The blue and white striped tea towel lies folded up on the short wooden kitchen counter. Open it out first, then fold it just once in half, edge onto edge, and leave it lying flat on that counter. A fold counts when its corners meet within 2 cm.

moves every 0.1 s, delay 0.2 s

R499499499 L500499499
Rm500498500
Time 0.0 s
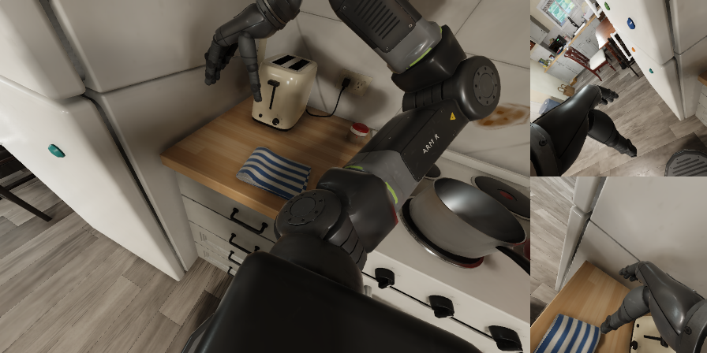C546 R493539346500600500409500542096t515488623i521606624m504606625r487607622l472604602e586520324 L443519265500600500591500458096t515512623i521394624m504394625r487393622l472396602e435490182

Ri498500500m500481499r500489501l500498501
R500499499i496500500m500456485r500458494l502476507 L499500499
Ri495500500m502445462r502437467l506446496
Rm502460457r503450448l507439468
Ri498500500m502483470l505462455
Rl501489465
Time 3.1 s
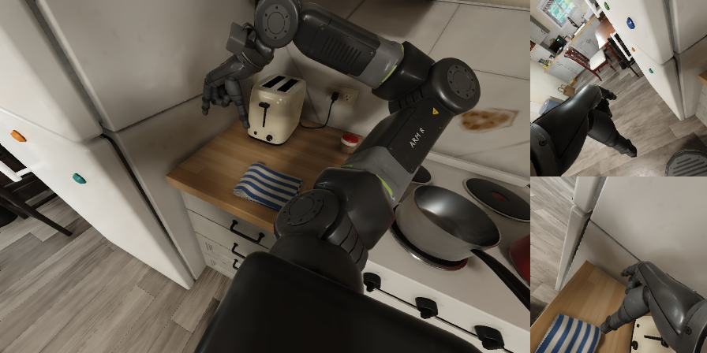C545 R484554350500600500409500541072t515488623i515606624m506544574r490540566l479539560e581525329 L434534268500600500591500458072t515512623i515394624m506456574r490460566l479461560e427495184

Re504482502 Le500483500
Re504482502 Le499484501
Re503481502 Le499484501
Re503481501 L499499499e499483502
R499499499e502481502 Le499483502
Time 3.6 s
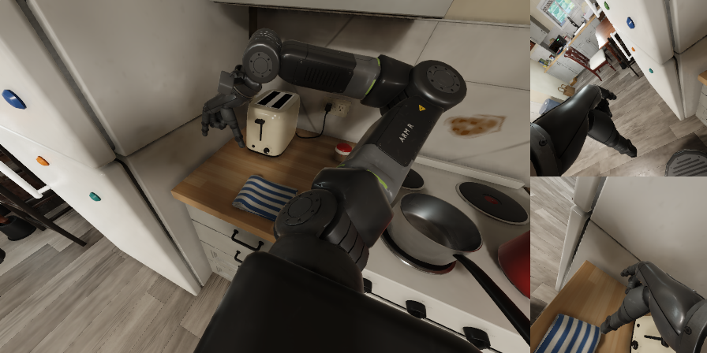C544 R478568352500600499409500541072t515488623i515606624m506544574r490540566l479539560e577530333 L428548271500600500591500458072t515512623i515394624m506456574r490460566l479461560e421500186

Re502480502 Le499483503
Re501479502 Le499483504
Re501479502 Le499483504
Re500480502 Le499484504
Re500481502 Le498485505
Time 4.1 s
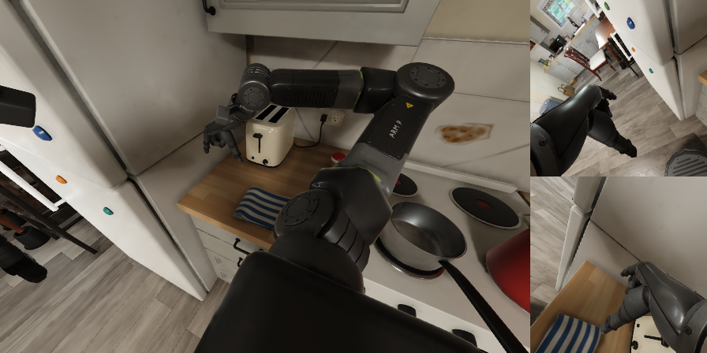C543 R474581354500600500409500541072t515488623i515606624m506544574r490540566l479539560e574532336 L424561272500600500591500458072t515512623i515394624m506456574r490460566l479461560e416504189

Re500481503 L499499499e498485505
R499498499e499483502 Le498486505
Re499486502 Le498489505
Re499489502 Le498492504
Re499491501 Le499493504
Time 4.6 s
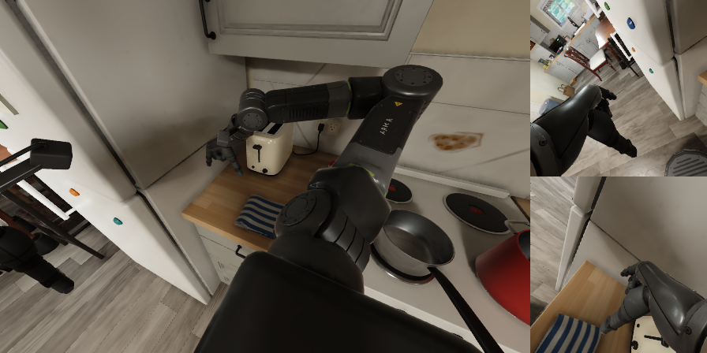C542 R471592355500600500409500541072t515488623i515606624m506544574r490540566l479539560e571533339 L422572273500600500591500459072t515512623i515394624m506456574r490460566l479461560e413507191

Re500493501 Le500494503
R500498499 L500498499
Re500496500 Le500497502
hold
hold
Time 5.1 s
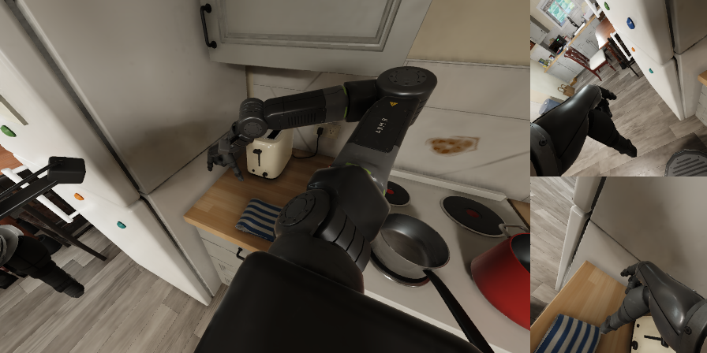C542 R471596355500600500409500541072t515488623i515606624m506544574r490540566l479539560e570533340 L421576274500600500591500458072t515512623i515394624m506456574r490460566l479461560e412508193

R499499499
L499499499
hold
Rt500502501i500498501 Lt500498501i500502501
R503501499500497500500t500507501i500493501 L501502501499497498500t500493502i500507502
R509504498500493500500t500512501i500488501 L503505504498493495500t500488501i500512501
R515508498500490500500t500514501i500489500 L507509507498489492500t500487501i500512501
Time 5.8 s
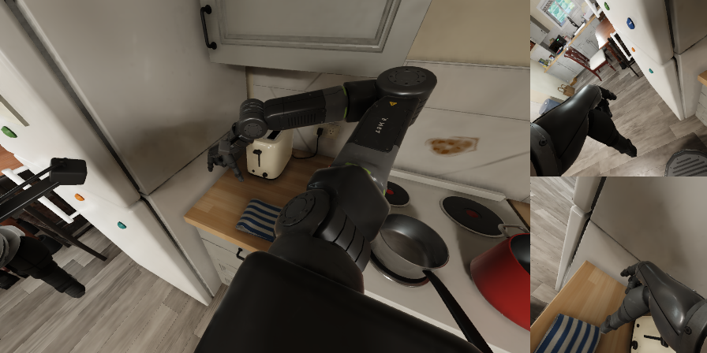C542 R471596355500600500409500541071t515488623i515605624m506544574r490540566l479539560e570533340 L421576274500600500591500458071t515512623i515395624m506456574r490460566l479461560e412508193

R519510498500487500500i500493499 L509512509498486491500i500508499
R520511498500485500500i500492500 L510514509498485490500i499508499
R520512497500485500500t500503498i500489500 L510515509498484489500i499503499
R520512497500485500500t500508499i500495500 L511515509499484488500t500498498i500504500
R520512496501484500500t500510500i500496500 L511515509499484488500t500502499i501504500
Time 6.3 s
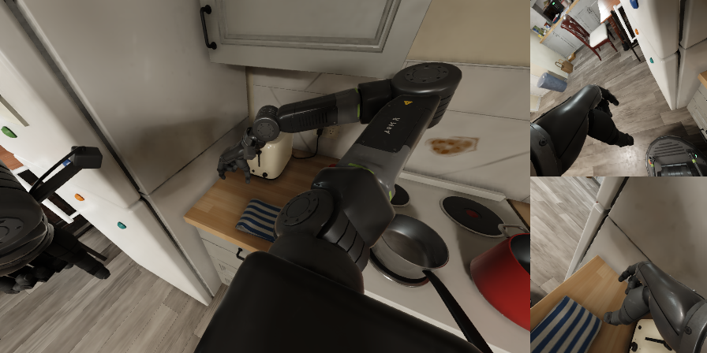C542 R480602355500600500402500520046t515504625i515587626m506544574r490540566l479539560e575531334 L426582278516599497597484480046t515496626i515413625m506456574r490460566l479461560e412511202

R520512496501484499500t500504500i500497500 L511515508500484488500t500490500i501515499m500500498r500500498l500500498
R520512496500483499500t500499500i500499500 L512516508500484488500t500497500i500500501m501500500r499500500l500500499
R519512496500483500500t500507499i500492499m500500499r500500499l500500499 L513516508501484489500t500496500i500496501m500500501
R519512496500483500500t500501500i500499500m501500500r500500499 L513517508502484489500i500493500m500500501r500500501l500500501
R518512494500483499500t500504500i500496500m501500500 L514518508502484488500
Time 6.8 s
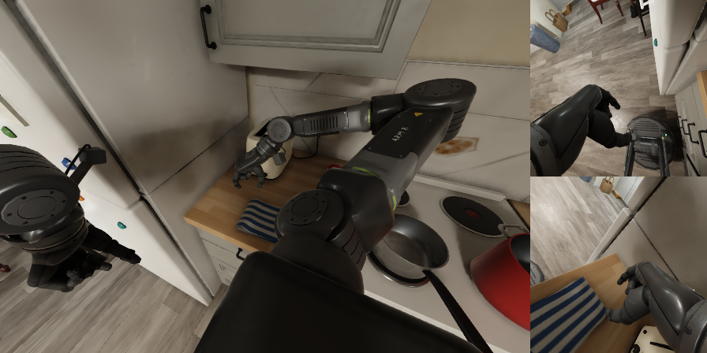C542 R491608353500600500400500492036t515511624i515580626m506544574r490540566l479539560e582536329 L433590283536593504593464509037t515491625i515420626m507456574r490460565l479461559e411518210

R518512494500483499500t500499500i500503500m500500501r500500501 L514518507502484488500
R518512493500482500500m499500500 L515518507503484489500e491526506
R518512494500482500500t500499500 L515519506504484489500e490528504
R516512494501483499500 L516519506505484489500
R515512494501484499500 L516518505506485490500
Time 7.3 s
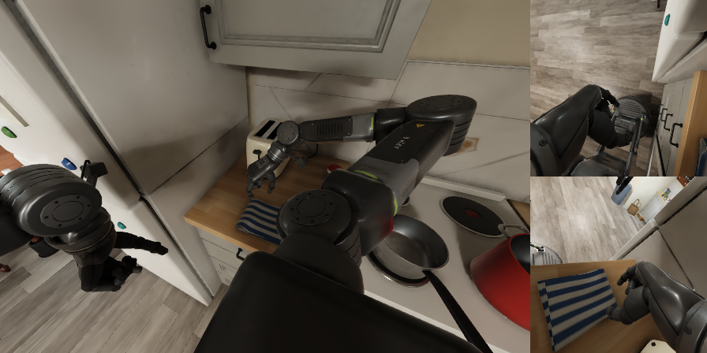C542 R499614351500600500406500465031t515515624i515578625m506544574r490540566l479539559e585542327 L441599288549585518580447530039t515490625i515416625m506456574r490460566l479461560e408528214

R515511494500484499500 L516518504507485490500
R515510494500484499500 L516518504508485490500
R514510494500484499500 L517518504508485490500
R513510494500485499500 L517518503508485491500
R513510495500485499500 L517518503509485492500
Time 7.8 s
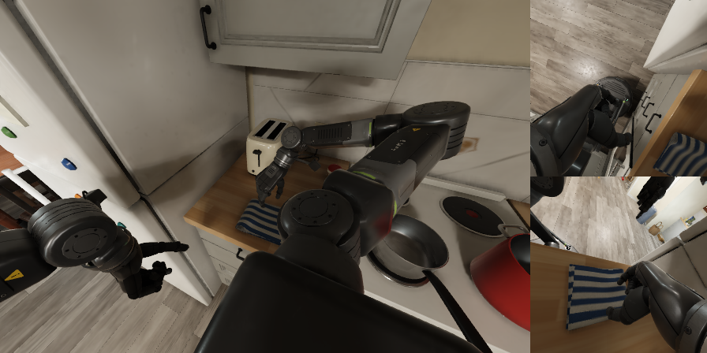C542 R508621348500600501421501439032t515514624i515579625m506544574r490540566l479539559e585544327 L450608292556572542558430542039t515490625i515416625m506456574r490460566l479461560e404538214

R513510495501485500500 L517518503510485492500
R512509494501486500500 L517518503510485492500
R511509494500486499500 L517518503510485492500
R510509494500486499500 L518517502510485493500
R510508495500487499500 L517516502509486493500
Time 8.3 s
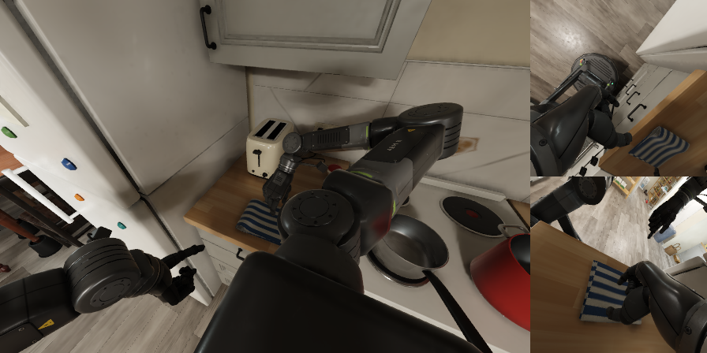C542 R515627345500600502439501420032t515514624i515579625m506544574r490540566l479539559e585546328 L459618295550555567535416542039t515490625i515416625m506456574r490460566l479461560e402546213

R508506496501489499500 L514513501508489494500
R505504497501492499500 L510510501506492496500e501518504
L505505500504495498500
hold
R499499500500500500500
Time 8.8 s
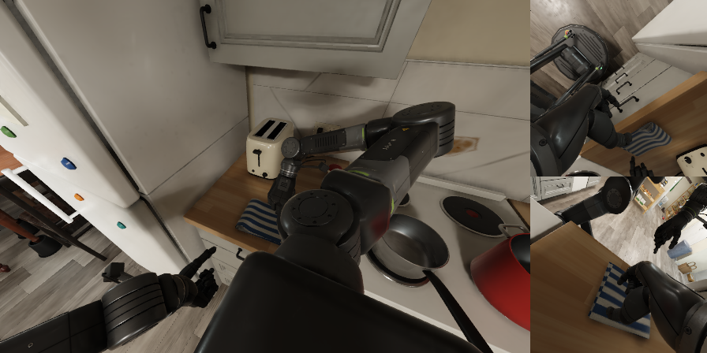C542 R520630343501600502458503409032t515514624i515579625m506544574r490540566l479539559e584545330 L468624297539538584516407534039t515490625i515416625m506456574r490460566l479461560e402556215

hold
hold
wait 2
R499498499
R498498498 L498499498
hold
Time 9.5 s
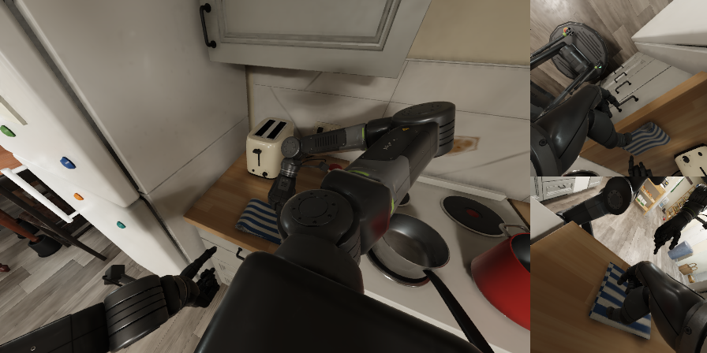C542 R520630343501600502459503409032t515514624i515579625m506544574r490540566l479539559e584546330 L468624297538537585516407534039t515490625i515416625m506456574r490460566l479461560e402557215

hold
hold
R500507500
R501515500
R501517499
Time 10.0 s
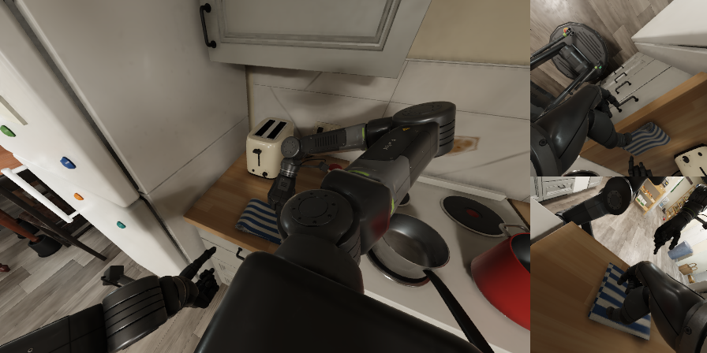C542 R520630343501600502459503409032t515514624i515579625m506544574r490540566l479539559e584546330 L468624297538537585516407534039t515490625i515416625m506456574r490460566l479461560e402557215

R500515499
R499512499
R499510499
R499505499
hold
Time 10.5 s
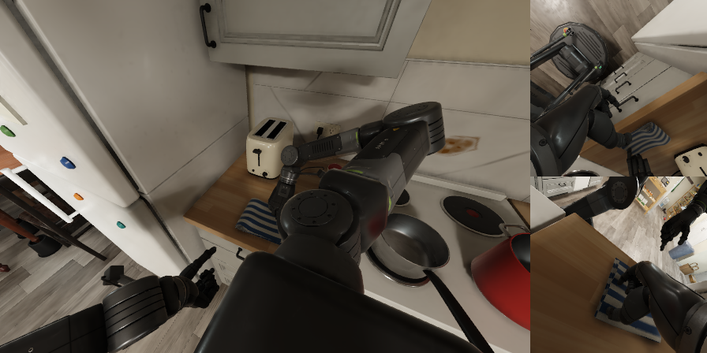C542 R521638343501600502459502409032t515514624i516579625m506544574r490540566l479539559e581547333 L468624297538537585516407534039t515490625i515416625m506456574r490460566l479461560e402557215

Ri499502501
R500504501
R498504500
R491504497
R483504494i500503501
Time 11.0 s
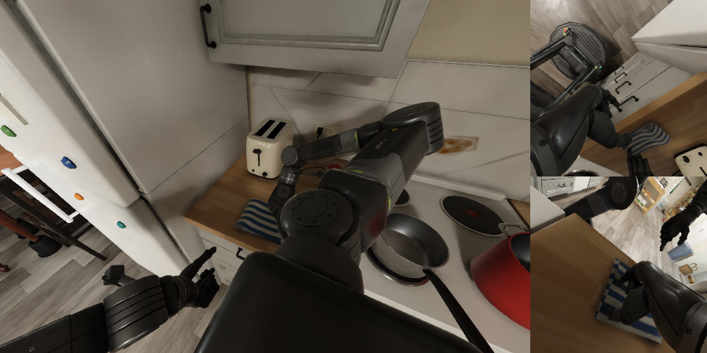C542 R521638343500600501459501409032t515514624i515578625m506544574r490540566l479539559e581547334 L468624297538537585516407534039t515490625i515416625m506456574r490460566l479461560e402557215

R478503492
R476503490t499502500i499507501
R475503489i499508501
R476502490i499509501
R476502489
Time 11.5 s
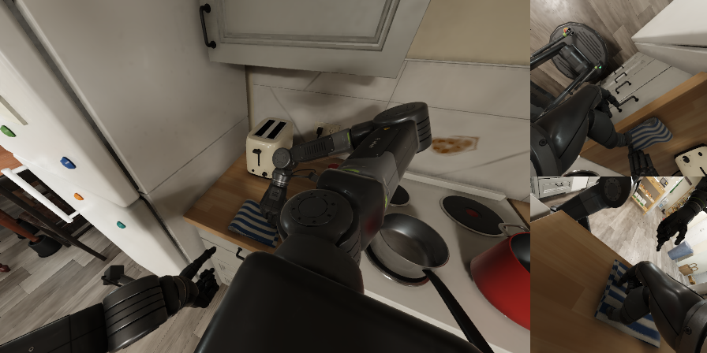C542 R512638339501600502459502409030t515514624i515575625m506544574r490540566l479539559e578549337 L467624297538537585516407534039t515490625i515416625m506456574r490460566l479461560e402557215

R477502490i499509500 L499499500
R478502490t500500501
R480502491
R487501494t500499500
hold
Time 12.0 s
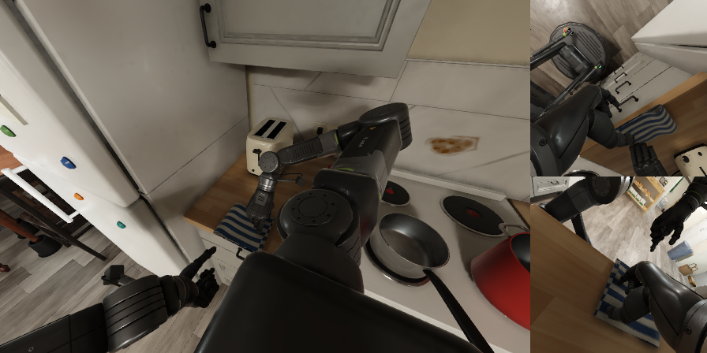C542 R502638335501600502459502409031t515515625i515580626m506544574r490540566l479539559e572551342 L468624297538537585516407534039t515490625i515416625m506456574r490460566l479461560e402557215

hold
Rt500498500
Rt500499500
Ri500503500
hold
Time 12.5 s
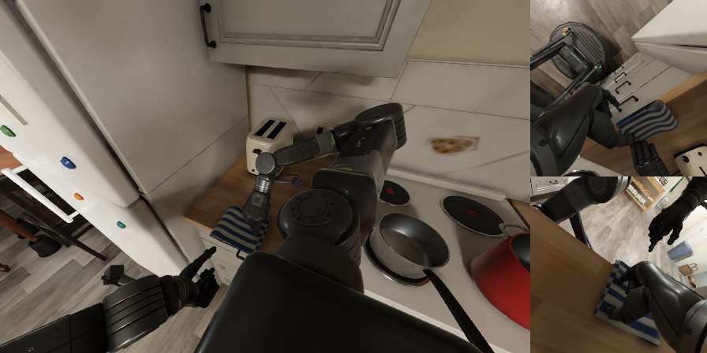C542 R500638334501600502459502409033t515514625i515581625m506544574r490540566l479539559e571551343 L468624297538537585516407534039t515490625i515416625m506456574r490460566l479461560e402557215

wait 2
Ri500502500
hold
Rt500503500i500498500
R499501500500500500500t500505500i500495500
hold
R499501500500500500500t500505500i500495500
Rt500504500i500495500
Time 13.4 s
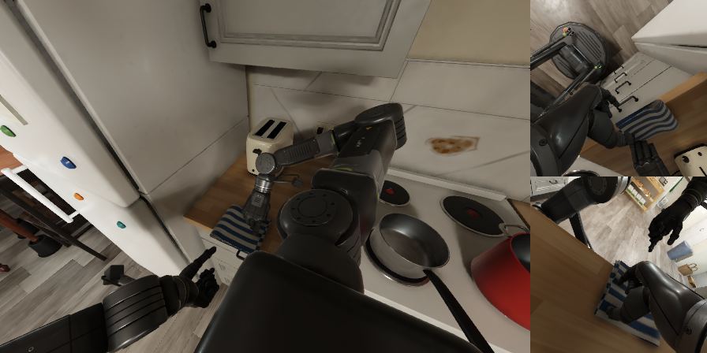C542 R500638334501600502459502409032t515515625i515580625m506544574r490540566l479539559e571551343 L468624297538537585516407534039t515490625i515416625m506456574r490460566l479461560e402557215

R499501501499500500500t500504500i500495500
Rt500505500
Ri501495500
R500501500500500500500t499505500i500495500
R500501499499500500500t499506500i500495500
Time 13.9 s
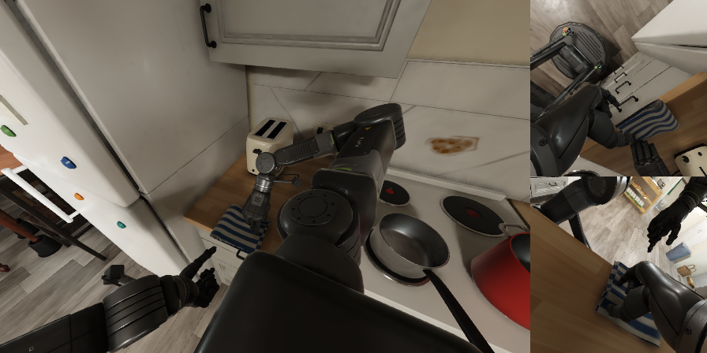C542 R499638334500600500459500409025t516520625i515577625m506543574r490540566l479539559e571552344 L468624297538537585516407534039t515490625i515416625m506456574r490460566l479461560e402557215

Ri500495500
Rt500507499i500494500
Rt500503499i500494500
R499502499501500500500i500493499
Ri500492499
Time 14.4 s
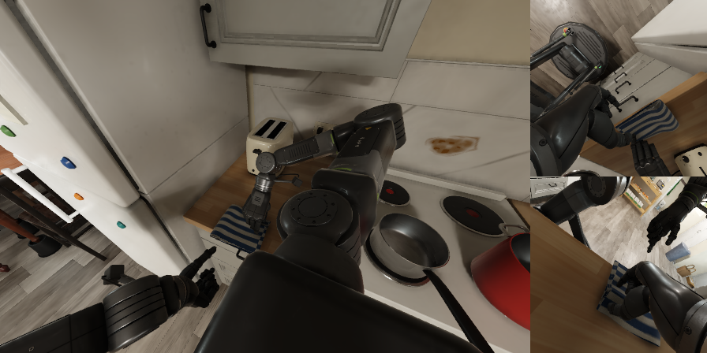C542 R499638334500600499459499409021t515522625i515574626m506543574r490540566l479539559e571552344 L468624297538537585516407534039t515490625i515416625m506456574r490460566l479461560e402557215

Rt500501500
hold
Ri501494500
Ri501494500
Ri501493500
Rt500506499i501494499r500500499
Rt500511498i501489497m500500498r500500498l500500499
